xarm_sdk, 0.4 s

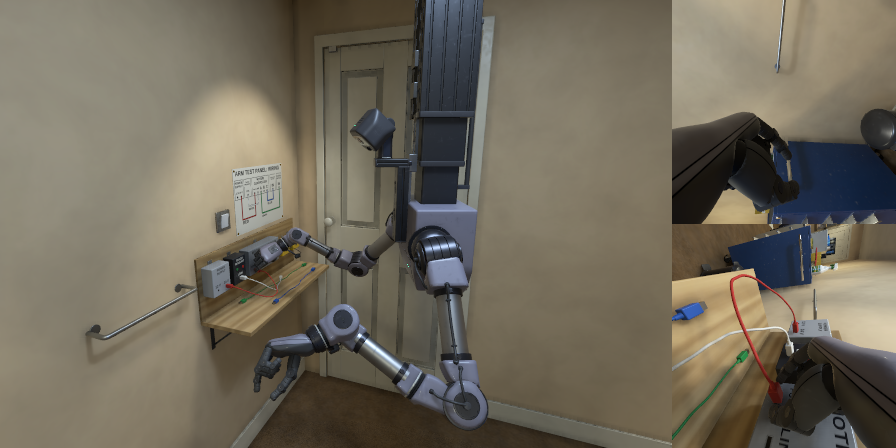R 672 -411 955, 69 -25 -68, 40 91 7, 16, tips 15 25 124, 22 68 126, 5 43 74, -11 40 66, -27 37 59. L 459 442 996, 38 65 -66, -92 32 -22, 16, tips 15 -25 124, 22 -68 126, 5 -43 74, -11 -40 66, -27 -38 59. Base. Camera 295 1108 1532, 1 -97 -24, -100 -1 0
right.set_servo_cartesian([671.6, -410.9, 954.5, 174.3, 46.6, 152.3])
right.set_gripper_position(138)
right.move_thumb(14.5, 24.8, 123.9)
right.move_index(22.3, 67.6, 125.6)
right.move_middle(5.0, 43.3, 73.8)
right.move_ring(-11.3, 40.1, 65.6)
right.move_little(-27.0, 37.3, 59.5)
left.set_servo_cartesian([459.1, 442.1, 996.4, -161.3, 46.2, -95.4])
left.set_gripper_position(138)
left.move_thumb(14.6, -25.0, 124.0)
left.move_index(22.3, -67.8, 125.6)
left.move_middle(5.0, -43.4, 74.0)
left.move_ring(-11.3, -39.9, 66.1)
left.move_little(-27.1, -37.8, 59.4)
base.move(0.0, 0.0, 0.0)

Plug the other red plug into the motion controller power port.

right.set_servo_cartesian([671.3, -410.9, 954.3, 174.8, 46.9, 152.7])
right.set_gripper_position(120)
right.move_thumb(15.5, 26.8, 123.9)
right.move_index(22.3, 64.6, 125.6)
right.move_middle(5.0, 43.3, 73.9)
right.move_ring(-11.5, 40.0, 65.3)
right.move_little(-27.2, 37.2, 59.5)
left.move_thumb(14.6, -24.7, 124.2)
left.move_index(22.3, -67.8, 125.5)
left.move_middle(5.0, -43.7, 73.7)
left.move_ring(-11.4, -39.8, 66.2)
left.move_little(-27.1, -37.8, 59.5)
